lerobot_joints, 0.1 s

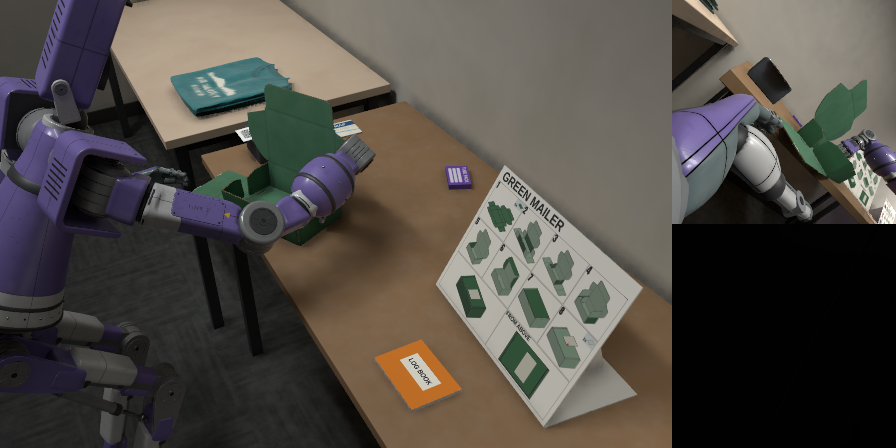R joints 89 35 -37 63 89 -105 -88, 552 -233 817, -2 0 -100, -31 95 0, 3, tips 14 39 124, 19 58 125, 4 57 124, -13 56 121. L joints 9 24 20 95 129 -66 -18, 372 230 779, 7 -100 2, -99 -7 -11, 96, tips 15 12 123, 21 -106 124, 4 -106 125, -12 -107 121. Torso joints 330. Base. Camera -274 -1450 1818, 48 67 -57, 78 -62 -7
{"right_j1.pos": 89.4, "right_j2.pos": 34.9, "right_j3.pos": -36.7, "right_j4.pos": 62.9, "right_j5.pos": 88.7, "right_j6.pos": -105.3, "right_j7.pos": -87.6, "right_grip.pos": 3, "right_thumb_x.pos": 14.2, "right_thumb_y.pos": 39.1, "right_thumb_z.pos": 123.8, "right_index_x.pos": 18.9, "right_index_y.pos": 57.5, "right_index_z.pos": 125.1, "right_middle_x.pos": 4.4, "right_middle_y.pos": 56.8, "right_middle_z.pos": 123.7, "right_ring_x.pos": -12.7, "right_ring_y.pos": 56.2, "right_ring_z.pos": 121.2, "left_j1.pos": 8.8, "left_j2.pos": 23.7, "left_j3.pos": 19.6, "left_j4.pos": 95.4, "left_j5.pos": 129.5, "left_j6.pos": -66.4, "left_j7.pos": -18.0, "left_grip.pos": 100, "left_thumb_x.pos": 14.9, "left_thumb_y.pos": 11.8, "left_thumb_z.pos": 122.6, "left_index_x.pos": 21.1, "left_index_y.pos": -105.8, "left_index_z.pos": 124.2, "left_middle_x.pos": 4.3, "left_middle_y.pos": -106.4, "left_middle_z.pos": 125.2, "left_ring_x.pos": -12.4, "left_ring_y.pos": -107.1, "left_ring_z.pos": 121.4, "t1.pos": 330.2, "forward.pos": 0.0, "left.pos": 0.0, "turn_left.pos": 0.0}

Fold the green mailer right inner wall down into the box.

{"right_j1.pos": 91.5, "right_j2.pos": 32.1, "right_j3.pos": -38.2, "right_j4.pos": 59.8, "right_j5.pos": 87.5, "right_j6.pos": -106.1, "right_j7.pos": -90.3, "right_grip.pos": 0, "right_thumb_x.pos": 16.1, "right_thumb_y.pos": 73.2, "right_thumb_z.pos": 105.8, "right_index_x.pos": 20.0, "right_index_y.pos": 33.6, "right_index_z.pos": 113.4, "right_middle_x.pos": 5.2, "right_middle_y.pos": 47.7, "right_middle_z.pos": 119.6, "right_ring_x.pos": -12.0, "right_ring_y.pos": 54.4, "right_ring_z.pos": 120.0, "left_j1.pos": 7.1, "left_j2.pos": 19.2, "left_j3.pos": 18.6, "left_j4.pos": 94.2, "left_j5.pos": 130.5, "left_j6.pos": -63.3, "left_j7.pos": -16.0, "left_grip.pos": 100, "left_thumb_x.pos": 15.0, "left_thumb_y.pos": 12.0, "left_thumb_z.pos": 122.9, "left_index_x.pos": 21.0, "left_index_y.pos": -105.1, "left_index_z.pos": 124.1, "left_middle_x.pos": 4.0, "left_middle_y.pos": -105.9, "left_middle_z.pos": 125.1, "left_ring_x.pos": -12.3, "left_ring_y.pos": -106.9, "left_ring_z.pos": 121.1, "t1.pos": 330.3, "forward.pos": -0.1, "left.pos": 0.2, "turn_left.pos": 0.0}
